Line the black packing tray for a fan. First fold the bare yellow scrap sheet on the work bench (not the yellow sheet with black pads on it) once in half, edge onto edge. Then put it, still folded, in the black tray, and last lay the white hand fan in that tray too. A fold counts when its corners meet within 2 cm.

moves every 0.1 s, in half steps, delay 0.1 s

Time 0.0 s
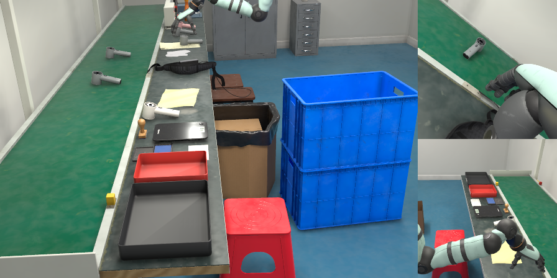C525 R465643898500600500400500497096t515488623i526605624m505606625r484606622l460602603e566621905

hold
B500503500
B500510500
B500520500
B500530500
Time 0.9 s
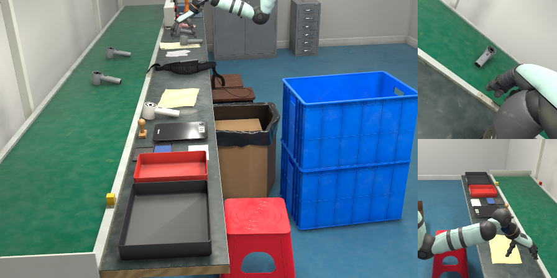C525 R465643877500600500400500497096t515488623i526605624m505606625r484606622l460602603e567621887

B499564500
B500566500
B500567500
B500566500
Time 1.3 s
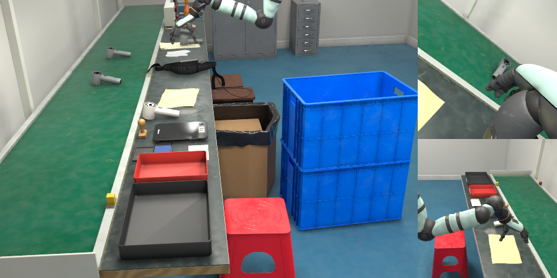C525 R466643848500600500400500497096t515488623i526605624m505606625r484606622l460602603e568621859

B500564500
B500560500
B500555500
B500548500
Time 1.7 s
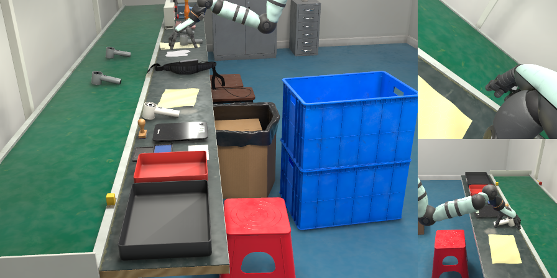C525 R467643820500600500400500497096t515488623i526605624m505606625r484606622l460602603e569621830

B500541500
B499532500
B499523500
B500513500
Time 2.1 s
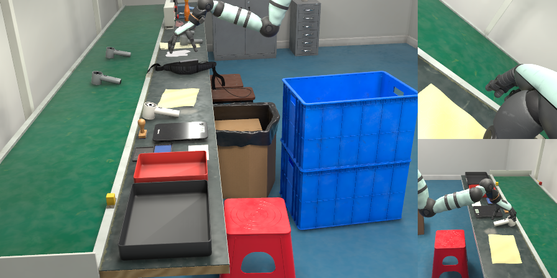C525 R468643803500600500400500497096t515488623i526605624m505606625r484606622l460602603e570621812

hold
hold
hold
hold
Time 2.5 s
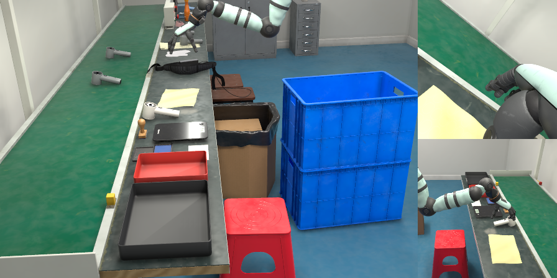C525 R468643802500600500400500497096t515488623i526605624m505606625r484606622l460602603e570621808

hold
R487506501502490500500
R475512500506480501500
R465516502508474502500
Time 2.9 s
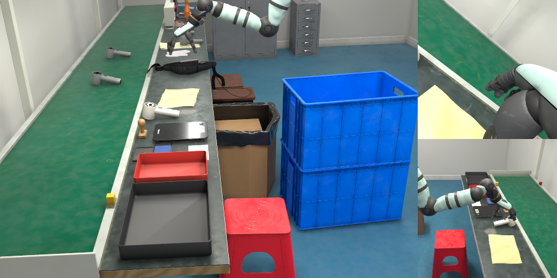C525 R466644802500600501400500492096t515488623i526605624m505606625r484606622l460602603e569621809

R466522498506470499500
R467518500506468501500
R473516500504466501500
R482518498500466498500
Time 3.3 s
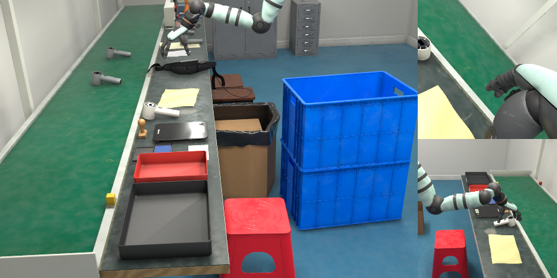C525 R459648802498600506405500469096t515488623i526605624m505606625r484606622l460602603e561617812

R484514498498466500500
R491512496498466500500
R499510496496468499500
R503506497494468499500
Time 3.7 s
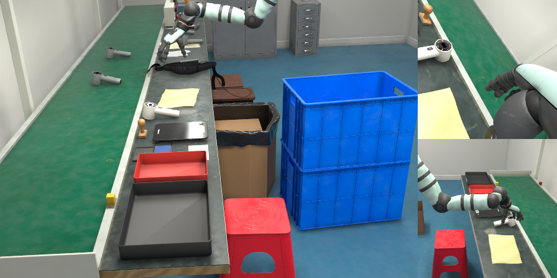C525 R456652801497600505417501445096t515488623i526605624m505606625r484606622l460602603e552611817

R509504498493468496500
R509500498493474496500
R509498498492480498500
R507498497
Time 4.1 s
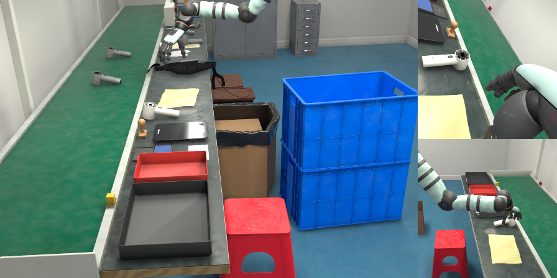C525 R458652800498600500430499428096t515488623i526605624m505606625r484606622l460602603e546606822

hold
R500500500500500498500
hold
hold
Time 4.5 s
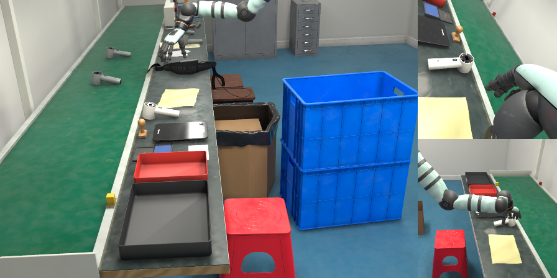C525 R459652800499600499432498426096t515488623i526605624m505606625r484606622l460602603e544604823

hold
R500508500e502510500
R500522500e502522500
R502536500e502534500
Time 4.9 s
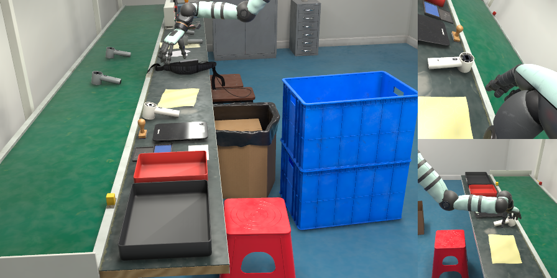C525 R459653800499600499432498426096t515488623i526605624m505606625r484606622l460602603e544605823

R500546500e504542499
R500550500e504544499
R500544500e502542500
R500540500e502542500
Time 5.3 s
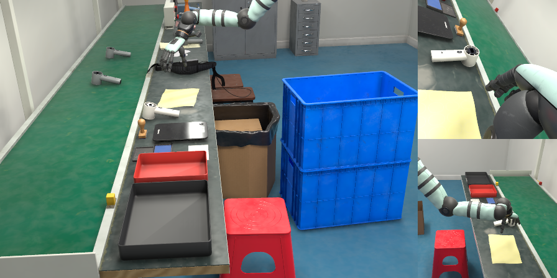C525 R459664800499600499432498426096t515488623i526605624m505606625r484606622l460602603e544613823

R500540500e500542500
R500542500e500542500
R500542500e500542500
R500540500e502542500
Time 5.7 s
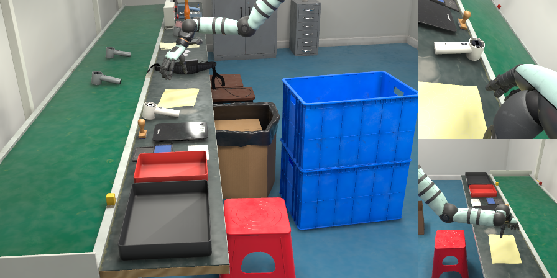C525 R459673800499600499432499426096t515488623i526605624m505606625r484606622l460602603e545623823

R500540500e502540500
R500536500e500538500
R500526500e498536501
Re497522503
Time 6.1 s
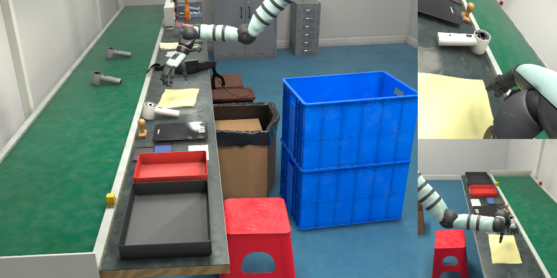C525 R459681800499600499432498426096t515488623i526605624m505606625r484606622l460602603e545631823

hold
hold
R500502500
hold
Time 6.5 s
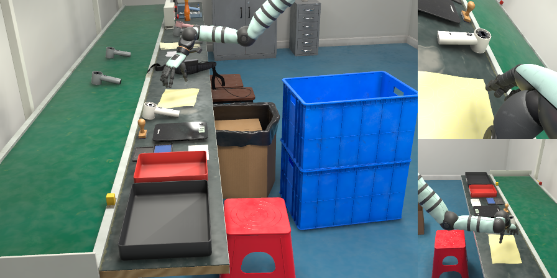C525 R459681800499600499432498426096t515488623i526605624m505606625r484606622l460602603e544634823

R500504500
R501522504
R501546506
R502560509500500502500
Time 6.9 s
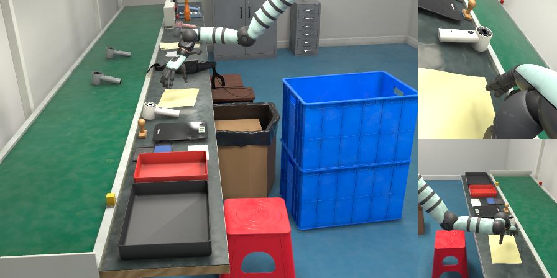C525 R459685801499600499432499426096t515488623i526605624m505606625r484606622l460602603e544634823

R502562509
R503552507
R499538504
R498528500
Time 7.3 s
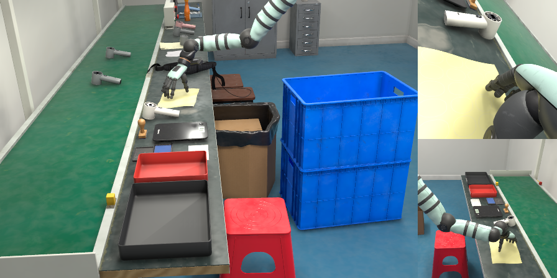C525 R459697802499600498433498426096t515488623i526605624m505606625r484606622l460602603e548637822

R500526500
R502516500
hold
R503514503500500498500
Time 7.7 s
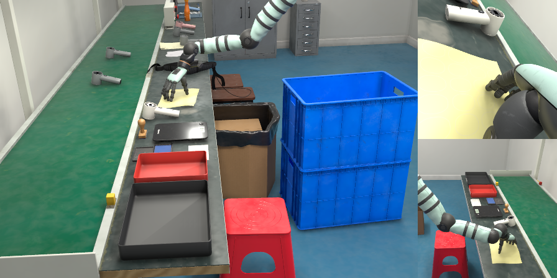C525 R458700802498600499433497426096t516486623i526605624m505605625r484606622l460602603e548637822

Rt499502501m500502501
hold
Rm500503501
R506510501500510498500t498503501
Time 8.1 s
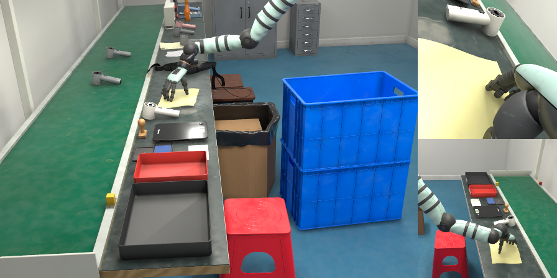C525 R458700802498600498433497426096t516486623i526605624m505605625r484606622l460602603e548637822

R508508502500520498500
R510508500500528498500t500503501
R512506501500534498500
R516506500499538498500t504501501
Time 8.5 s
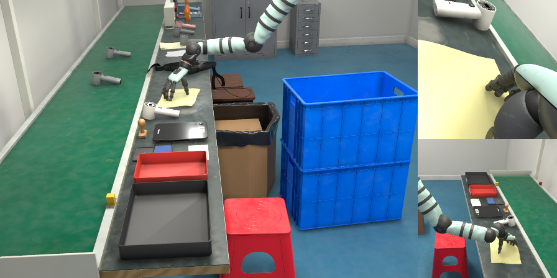C525 R459700803498600499423498437096t511489623i526605624m505609625r484606622l460602603e553641820

R517506498498538500500t505500501
R515506499500536500500t506500500m500498500
R515506497500536500500t507499500m500498500
R515506497500538500500m500497500
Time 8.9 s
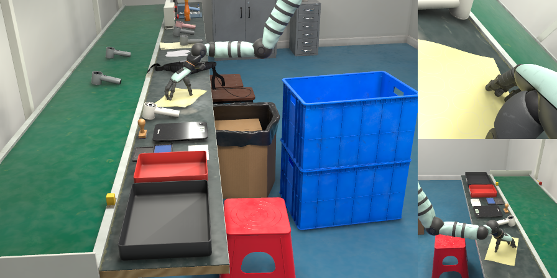C525 R461700803498600499409498459096t513490623i526605624m505609625r484606622l460602603e563648814

R515506497500538500500t506499500m500497500
R515506497500536500500t505499500m500497500
R515506497500536500500t505499500
R515506499500536500500t504499500
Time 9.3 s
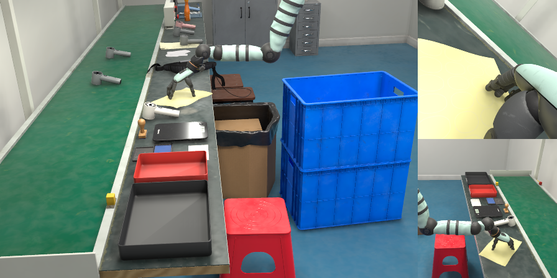C525 R463700803498600500401498485096t516489623i526605624m505607625r484606622l460602603e572652809

R515506497500536500500
R515506497500538500500m500498501
R515506497500538500500t503499499
R513506499500536500500
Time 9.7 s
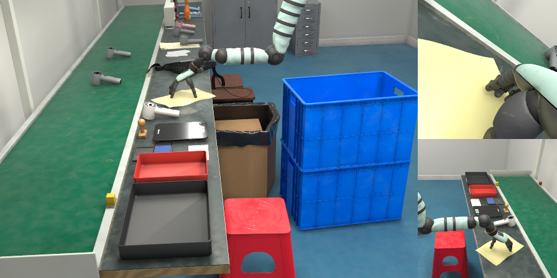C525 R465700803498600500401498512096t517488623i526605624m505607625r484606622l460602603e576653804

R513506499502536500500t502499499
R514506501502536499500t501500500
R513506499500536498500t500501500
R513506497500538500500t501502501
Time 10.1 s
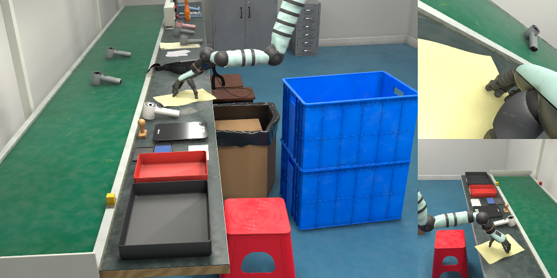C525 R468700803498600500407498537096t517489622i526605624m505607625r484606622l460602603e575653799

R513506499500538498500t501503501m500497500
R513506497500536498500t502503501
R512506495500534500500t503501500
R511506496500526500500m500498501
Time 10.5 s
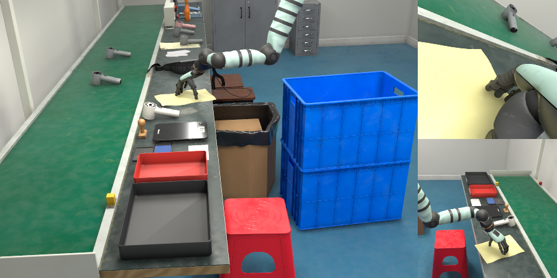C525 R470700803498600501420498560096t513493623i526605624m505605625r484606622l460602603e569650794

R507506496500518500500
R507506497500512498500t504500501
Rt503499500
Rt503499500
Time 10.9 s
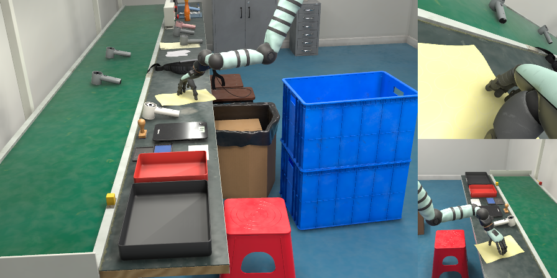C525 R471700803498600501427498569096t516493624i526605624m505607625r484606622l460602603e565648791

R503506497500502500500
hold
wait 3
R500490498500500500500t501506502i500499500m500497500r500499500l500499501
R497474497500494500500t500505502i500496501m500495500r500495500l501497502
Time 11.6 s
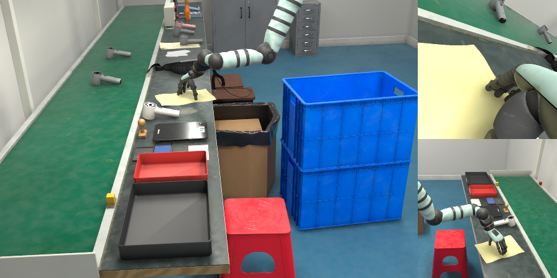C525 R471699803499600501427498569096t516493623i526605624m505606626r484606622l460602603e565648791

R491476496500482502500t498503501i499495501m500496500
R490488498500472500500i499493501m500495500r500495500l501497501
R494498501500466500500m500495500r500495500l501496502
R490498498498466501500t500505501m500499500
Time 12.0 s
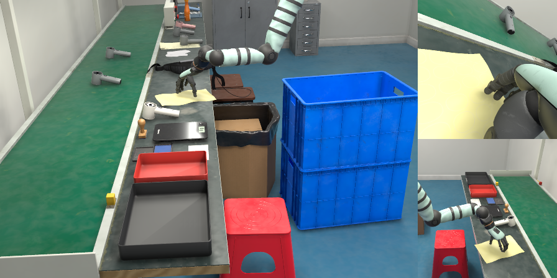C525 R469696802499600501417498556087t515497625i525598626m505599625r484600622l462596606e566649792

R490498498498466500500t500520501i499492501m500496500
R488498497500466500500t500499500i500501500m500499500
R488500497500466502500t500506500i500496500m500496500
R490500498500464502500t500489498i500504499m500501500
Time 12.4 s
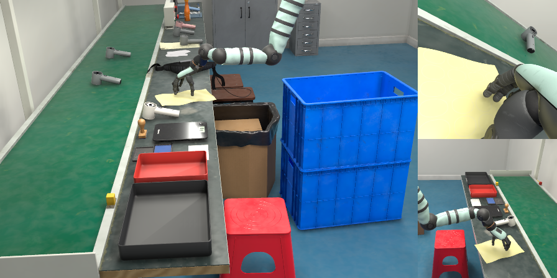C525 R466695802499600501405498532076t515505626i525594626m505596625r485597622l462595607e572651797

R490500498498464501500m500501500
R488498497498466501500
R490500498500466500500
R488500497498466500500
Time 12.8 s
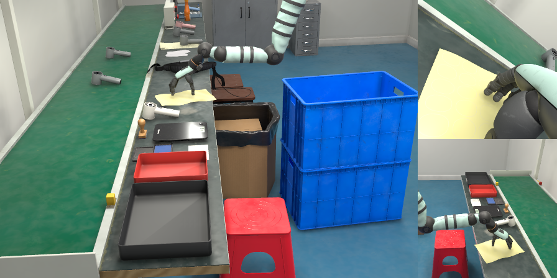C525 R464695801498600501400498506084t515497624i525596626m505597625r485597622l462595607e575653803

R488500497498466501500
R488500499498466501500
R490504498498466500500
R490502500498466500500
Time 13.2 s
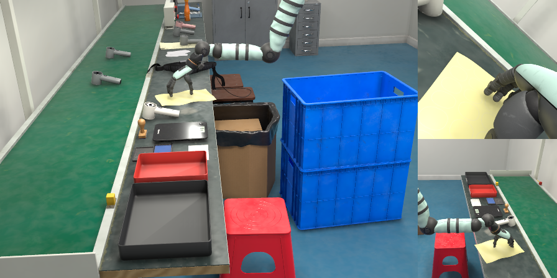C525 R462696801498600500402498480085t515497624i525597626m505597625r485597622l462595607e571651808

R492506498498474500500
R494512499498484500500
R497520497
R498524500
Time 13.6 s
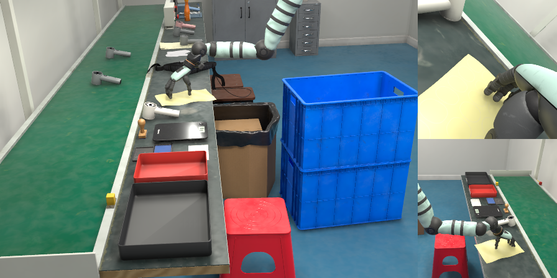C525 R460698800498600500407498464085t515497624i525597626m505597625r485597622l462595607e565649812

R500516500
hold
hold
hold
R512508501500506500500t499502501m500502500
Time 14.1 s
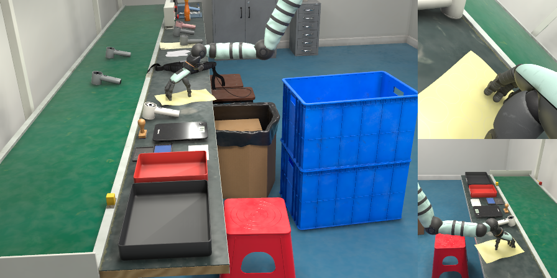C525 R460699800498600500407498464086t515496624i525597626m505596625r485597622l462595607e564649812

R524508504500514500500
R534508504500520500500
R538510503498522500500
R539512501498522500500t503493499m500499500
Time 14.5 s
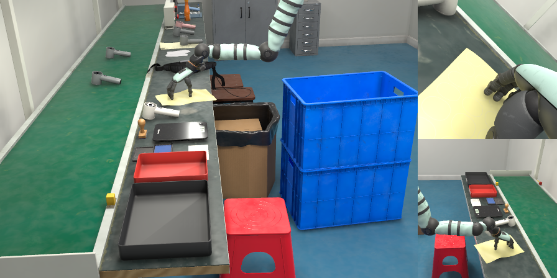C525 R463699801498600500403498474078t512504626i525597626m505598625r485597622l462595607e570651810

R538512503500520500500t504491499
R541512501500520500500t505489498
R541512501500522500500t505487498
R538512503500522500500t505487498
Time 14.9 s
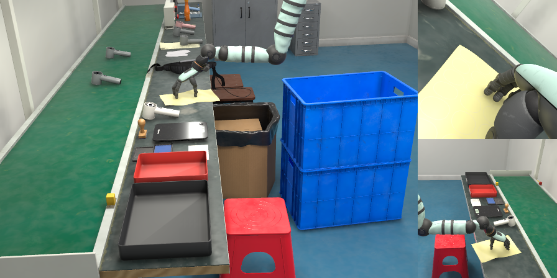C525 R470699802498600500401498489079t514503625i525597626m505597625r485597622l462595607e579654807

R538512503500522500500t504488498
R536510502500520500500t503488498
R533510500500516500500t502488497
R523510499500510500500
